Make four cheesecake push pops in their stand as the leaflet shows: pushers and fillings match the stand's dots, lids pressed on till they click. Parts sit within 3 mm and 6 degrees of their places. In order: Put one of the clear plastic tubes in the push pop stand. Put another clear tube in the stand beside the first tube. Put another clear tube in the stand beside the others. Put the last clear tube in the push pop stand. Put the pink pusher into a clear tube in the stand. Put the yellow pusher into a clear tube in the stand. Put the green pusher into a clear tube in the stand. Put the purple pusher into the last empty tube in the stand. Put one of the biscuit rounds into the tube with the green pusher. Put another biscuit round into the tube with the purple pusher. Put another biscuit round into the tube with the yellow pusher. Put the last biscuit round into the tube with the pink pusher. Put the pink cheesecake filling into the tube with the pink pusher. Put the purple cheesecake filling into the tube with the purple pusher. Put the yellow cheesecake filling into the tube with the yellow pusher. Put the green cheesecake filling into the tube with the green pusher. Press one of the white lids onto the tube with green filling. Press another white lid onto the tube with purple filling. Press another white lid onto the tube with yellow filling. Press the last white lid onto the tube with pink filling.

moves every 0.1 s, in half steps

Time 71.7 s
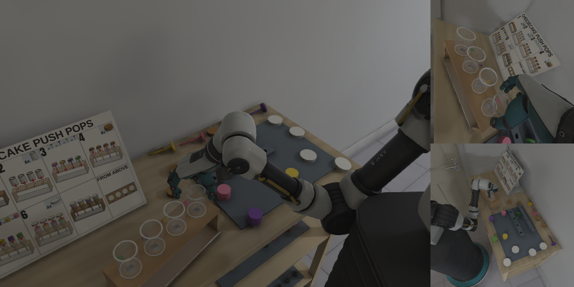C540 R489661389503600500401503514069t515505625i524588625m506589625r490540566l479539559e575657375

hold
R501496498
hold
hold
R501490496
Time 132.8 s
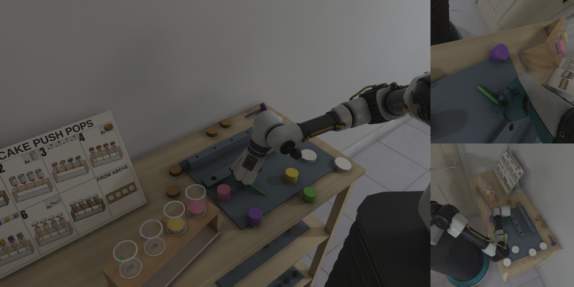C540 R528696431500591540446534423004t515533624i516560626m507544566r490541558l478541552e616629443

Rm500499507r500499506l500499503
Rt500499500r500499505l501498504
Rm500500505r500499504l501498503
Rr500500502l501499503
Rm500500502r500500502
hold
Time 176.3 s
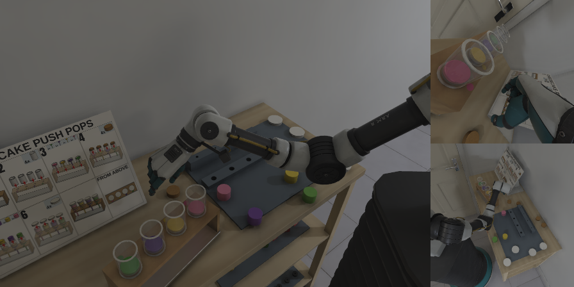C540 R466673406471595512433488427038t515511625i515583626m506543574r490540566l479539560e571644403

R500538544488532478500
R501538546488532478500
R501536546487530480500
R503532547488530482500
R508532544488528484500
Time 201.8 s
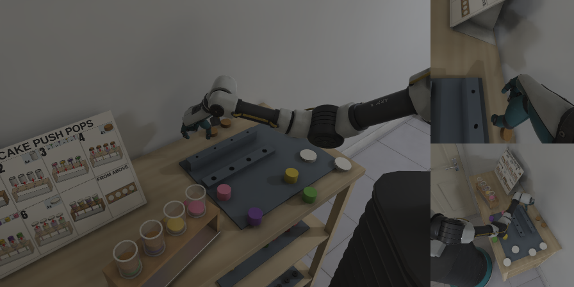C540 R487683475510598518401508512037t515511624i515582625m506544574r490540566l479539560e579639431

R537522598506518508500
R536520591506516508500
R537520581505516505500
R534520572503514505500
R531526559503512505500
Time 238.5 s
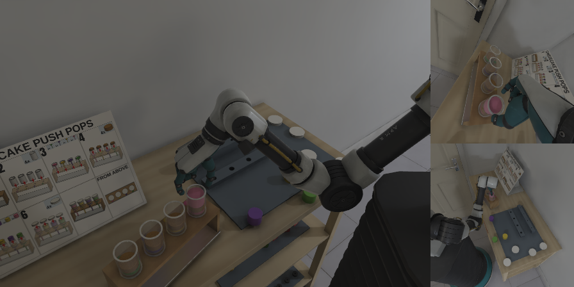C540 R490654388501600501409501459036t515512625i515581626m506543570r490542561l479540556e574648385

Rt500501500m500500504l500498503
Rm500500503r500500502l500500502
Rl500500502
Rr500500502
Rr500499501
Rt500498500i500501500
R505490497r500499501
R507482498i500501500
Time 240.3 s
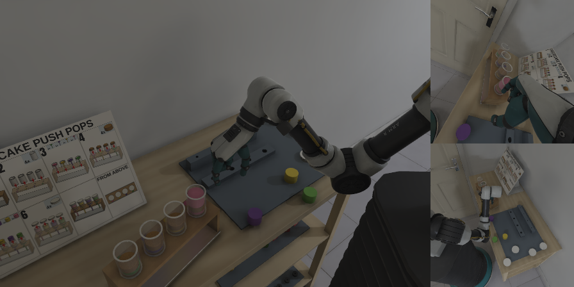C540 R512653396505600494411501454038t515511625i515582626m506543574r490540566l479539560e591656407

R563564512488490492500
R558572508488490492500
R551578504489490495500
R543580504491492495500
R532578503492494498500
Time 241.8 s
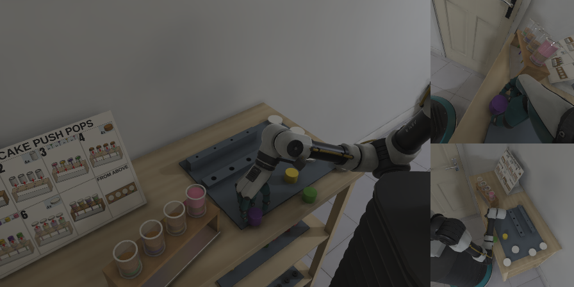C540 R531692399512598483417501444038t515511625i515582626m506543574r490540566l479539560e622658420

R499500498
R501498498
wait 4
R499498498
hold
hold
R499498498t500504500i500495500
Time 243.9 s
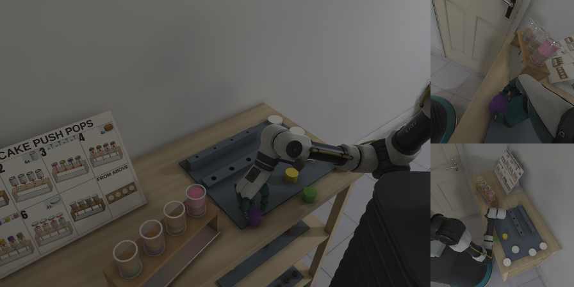C540 R530693399512598483417501444024t515518624i515571625m506543572r490540564l479539557e622659420

Rm500500497r500500497l501501498
R501496498t500508499m500500497l500500498
R499490498m500500497r500500497l500500498
R498482499m500500497l500500498
R499470498
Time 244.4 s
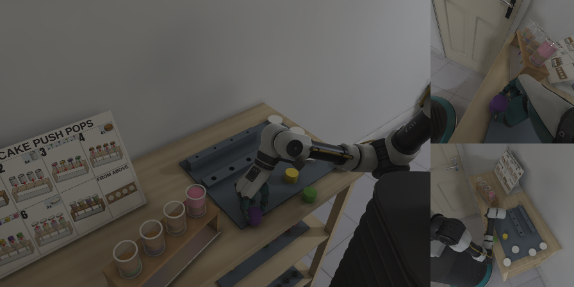C540 R530692399512598483417501444024t515519624i515572626m506544568r490540560l479539555e621658420

R499460498i501492498m500501498r500501498l500501499
R496446499
R490438499498502501500
R484430499497502503500m500500499r499501499l500501499
R475426499496502505500
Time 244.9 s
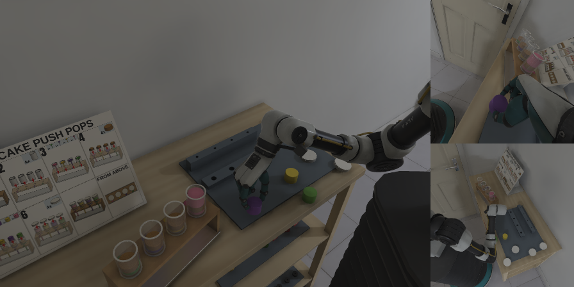C540 R529679399511598482416499445025t515519624i515572625m506545565r490541558l479541553e618656425

R463416498494502507500
R453412497492504506500
R445410497493502504500
R440412493494500500500
R431412487495496496500
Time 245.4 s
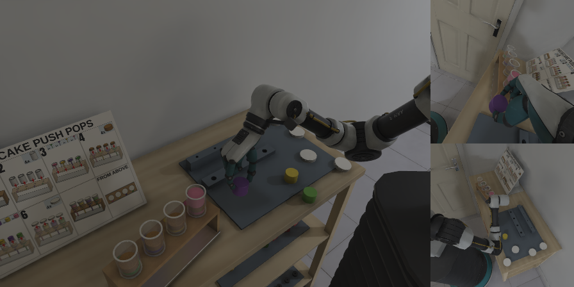C540 R517659399507597476416493446024t515519624i515572625m506544564r490542557l478541552e603652430

R425414479495492495500
R420426467497488495500
R415438457499486496500
R413456446
R413470440501498498500
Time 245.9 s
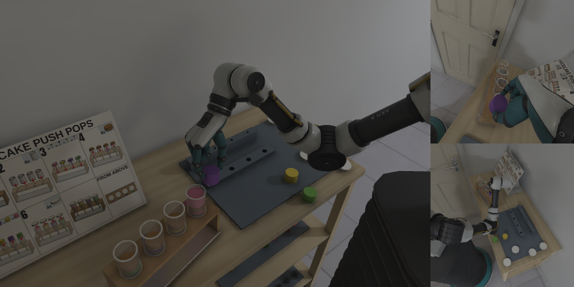C540 R499643393513596475420495440024t515519624i515572625m506544564r490542557l478541552e573644412

R417482435501506498500
R418488431502512499500
R423492428504514499500
R430496426506516502500
R439500429508516502500
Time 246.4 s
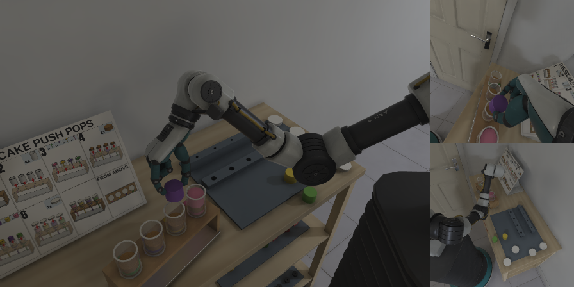C540 R478640377514596475417498445024t515519624i515572625m506544564r490542557l478541552e558633391

R448504433508514502500
R458508442510510503500
R468514451510508503500
R479522465508506502500
R490528478
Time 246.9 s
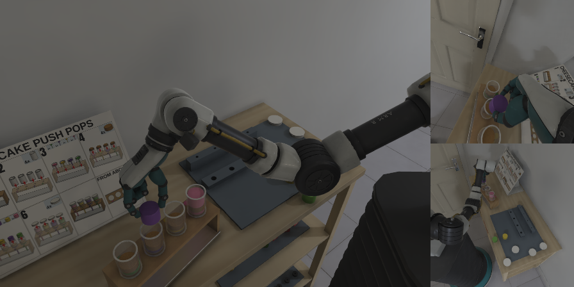C540 R466643362512597481412501452024t515519624i515572625m506544564r490542557l478541552e554626378

R497526489
R502520494502502501500
R501510496
hold
hold
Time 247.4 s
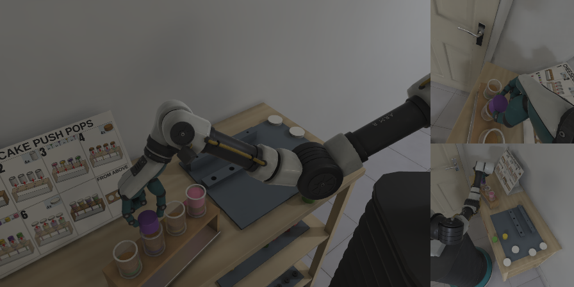C540 R465648361511598482411501454024t515519624i515572625m506544564r490542557l478541552e555627377

hold
R502498499
hold
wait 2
Rt501508499i500492499r500501500
hold
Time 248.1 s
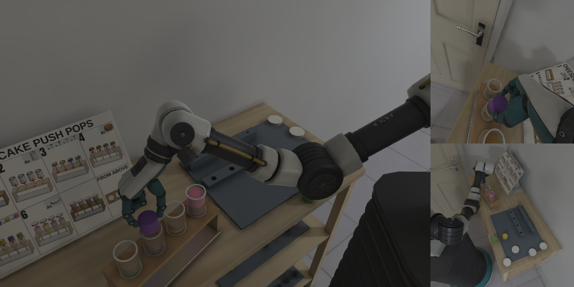C540 R465648361511598482411501454024t515519624i515572625m506544564r490542557l478541552e555627377

R505496497
hold
R505496497
hold
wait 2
R505498497
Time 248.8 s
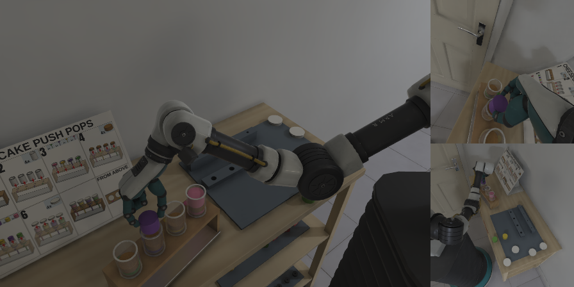C540 R466648361511598482411501454024t515519624i514572625m506544564r490542557l478541552e555627377

R505500497
R505502497
R503504497
R503506497
R503508497
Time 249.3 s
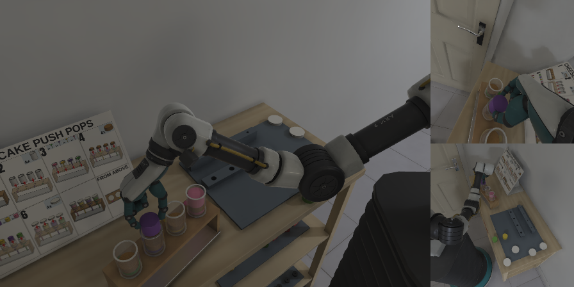C540 R466650361511598482411501454024t515519624i514572625m506544564r490542557l478541552e556628376

R504508499
R504508499
R502508499
R501508496
R501506498
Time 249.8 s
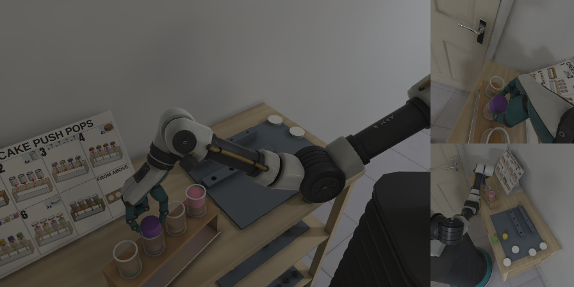C540 R466653361511598482411501454024t515519624i514572625m506544564r490542557l478541552e557629376

R502502499
R502500499
Rt500507499
R503498497
R502498499
hold
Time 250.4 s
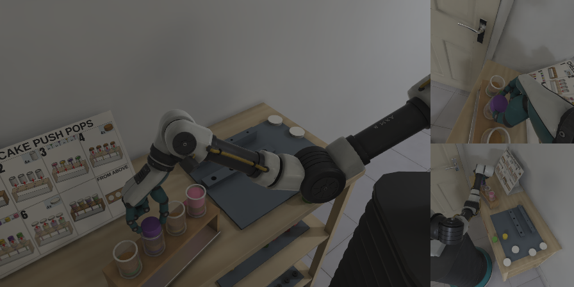C540 R466654361511598482411501454025t515519624i514572625m506544564r490542557l478541552e557630376

hold
hold
hold
R501496498
hold
Rt499507499i502492498
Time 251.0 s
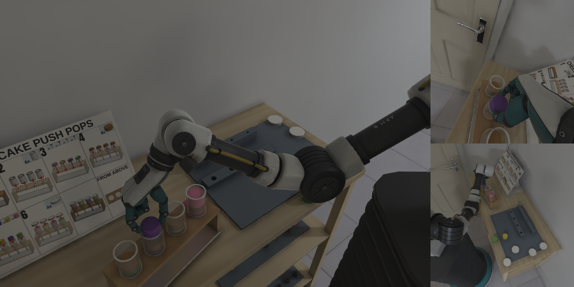C540 R466654361511598482411501454025t515519624i515572625m506544564r490542557l478541552e557629377

hold
hold
hold
Rt500506499i500494499
Rt500502500i500498500
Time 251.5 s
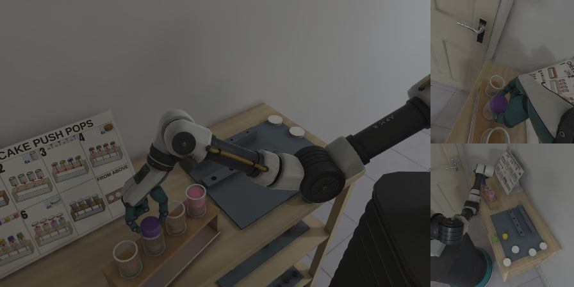C540 R466654361511598482411501454025t514518624i516571625m506544564r490542557l478541552e557629377

Rt500499500i500501500
Rt500497500i500503500
Rt500495500i500505500
Rt501494500i500508500m500499504r500498503l500498502
Rt501497500m500500506r500497504l500498503
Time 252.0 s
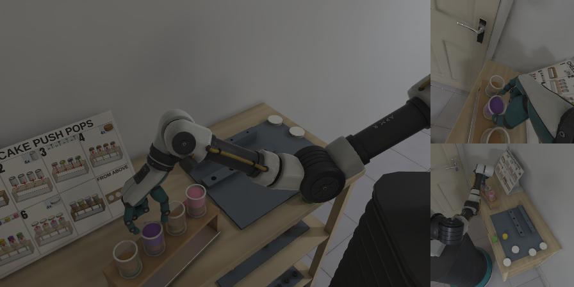C540 R466654361511598482411501454034t514512624i515579625m506544567r490541559l478540553e557629377

Rm500500506l500499502
Rm500500505r500500505l501500502
Rm500500504
Rr500501503l500500502
Rr500500502l500500502
hold
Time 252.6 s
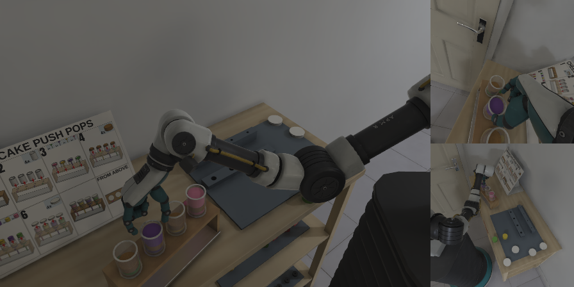C540 R466654361511598482411501454036t515512624i515581625m506544574r490540566l478539558e557629377

Rl500500502
R503494497
R503488497
R503478497l501500501
R504470501
R505464504
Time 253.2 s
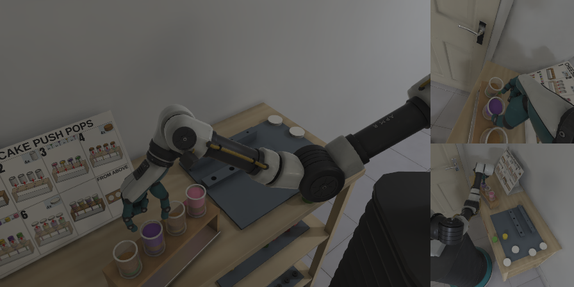C540 R466650361511598482411501454036t515512624i515581625m506544574r490540566l479539560e556629377

R507458510
R511460513
R510466515
R511476513
R507480510
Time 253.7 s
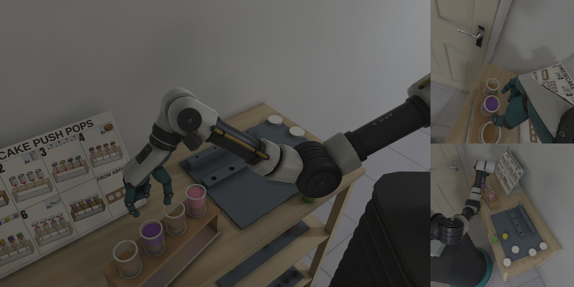C540 R468643365511598482411501454036t515512624i515581625m506544574r490540566l479539560e555628378

R506486508
R505490504
R504494501
R504496499
hold
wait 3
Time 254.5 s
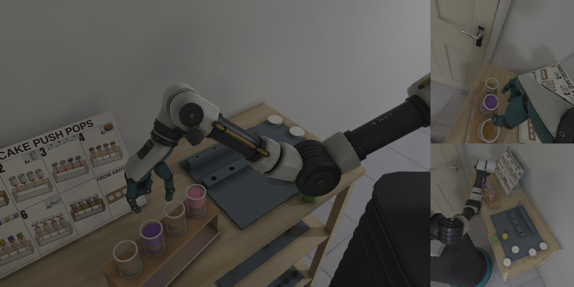C540 R469641366511598482411501454036t515512624i515581625m506544574r490540566l479539560e555628379

B500504498
B499515492
B499529483
B499541476
B498547474
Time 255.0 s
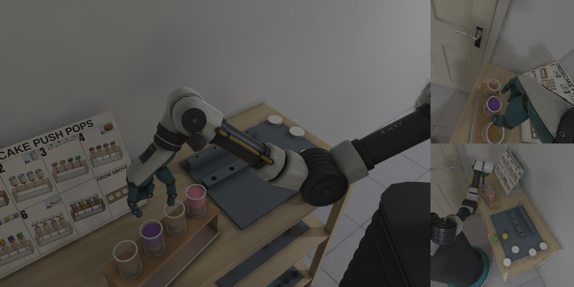C540 R470641361510598481409501458036t515512624i515581625m506544574r490540566l479539560e557628371

B498546475
B499537479
B500522487
hold
hold
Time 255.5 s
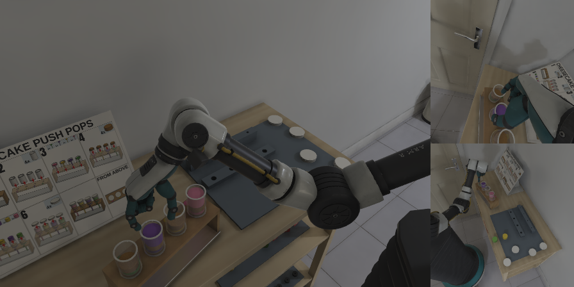C540 R471641355509598481407501463036t515512624i515581625m506544574r490540566l479539560e558628361

hold
hold
hold
hold
hold
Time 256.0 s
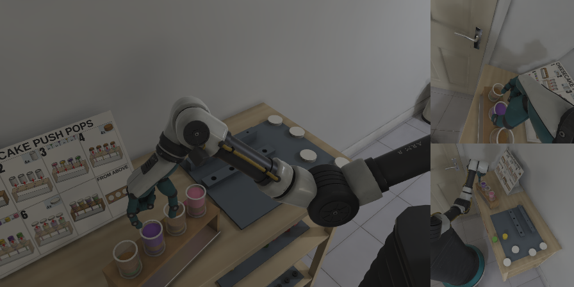C540 R471641355509598481407501463036t515512624i515581625m506544574r490540566l479539560e559628360

hold
hold
hold
hold
R508496502t500497500i499503500
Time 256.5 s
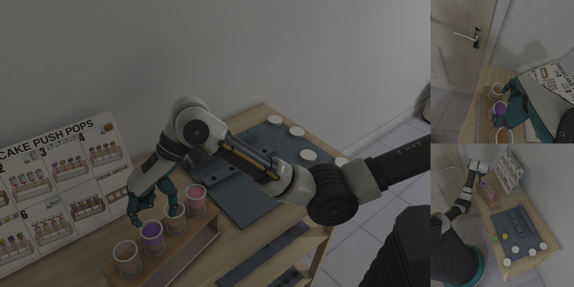C540 R471641356509598481407501463036t515512624i515581625m506544574r490540566l479539560e558628361

R512494510500502500500
R519494522500504500500i500503500
R527494530498508499500
R534500541498514499500
R537500546498520499500
